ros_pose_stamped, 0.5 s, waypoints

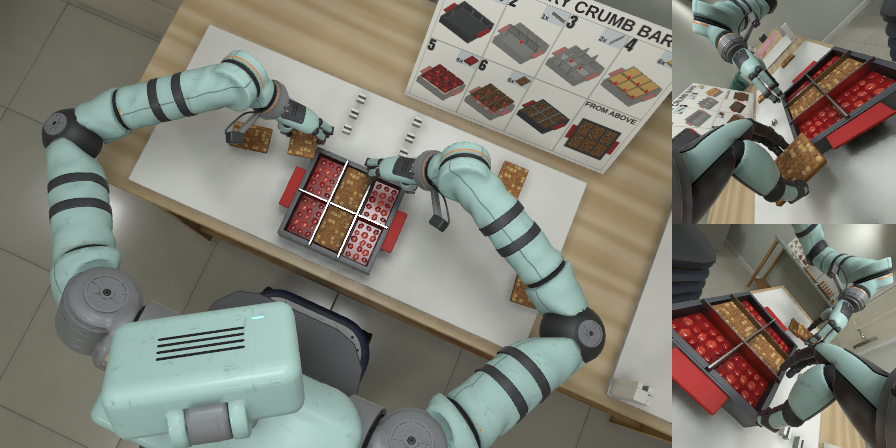R 462 -59 88, 2 0 -100, -1 100 0, 57, tips 13 5 105, 18 74 105, 3 74 105. L 478 121 86, 1 1 -100, -24 97 0, 45, tips 13 -10 104, 17 -68 105, 4 -68 105. Base. Camera 181 -77 1112, 16 7 -98, 41 -91 0
right_pose: {position: {x: 0.4624, y: -0.0593, z: 0.0875}, orientation: {x: -0.004, y: 1.000, z: 0.001, w: 0.008}}
right_gripper: {position: 0.0569}
right_thumb: {thumb_x: 0.0128, thumb_y: 0.0046, thumb_z: 0.1045}
right_index: {index_x: 0.0178, index_y: 0.0744, index_z: 0.1054}
right_middle: {middle_x: 0.0035, middle_y: 0.0738, middle_z: 0.1051}
left_pose: {position: {x: 0.4781, y: 0.1207, z: 0.0863}, orientation: {x: -0.120, y: 0.993, z: 0.003, w: 0.006}}
left_gripper: {position: 0.0452}
left_thumb: {thumb_x: 0.0127, thumb_y: -0.0104, thumb_z: 0.1043}
left_index: {index_x: 0.0174, index_y: -0.0679, index_z: 0.1053}
left_middle: {middle_x: 0.0036, middle_y: -0.0684, middle_z: 0.1048}
base: {forward: 0.0000, left: 0.0000, turn_left: 0.000}

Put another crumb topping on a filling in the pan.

right_pose: {position: {x: 0.5364, y: -0.1962, z: 0.0856}, orientation: {x: 0.000, y: 1.000, z: -0.001, w: 0.004}}
right_gripper: {position: 0.0574}
right_thumb: {thumb_x: 0.0129, thumb_y: 0.0040, thumb_z: 0.1045}
right_index: {index_x: 0.0178, index_y: 0.0746, index_z: 0.1054}
right_middle: {middle_x: 0.0035, middle_y: 0.0736, middle_z: 0.1051}
left_pose: {position: {x: 0.3672, y: 0.0680, z: 0.0857}, orientation: {x: -0.022, y: 1.000, z: 0.001, w: 0.002}}
left_gripper: {position: 0.0302}
left_thumb: {thumb_x: 0.0137, thumb_y: -0.0241, thumb_z: 0.1026}
left_index: {index_x: 0.0170, index_y: -0.0583, index_z: 0.1044}
left_middle: {middle_x: 0.0037, middle_y: -0.0631, middle_z: 0.1040}
base: {forward: 0.0000, left: 0.0001, turn_left: 0.000}
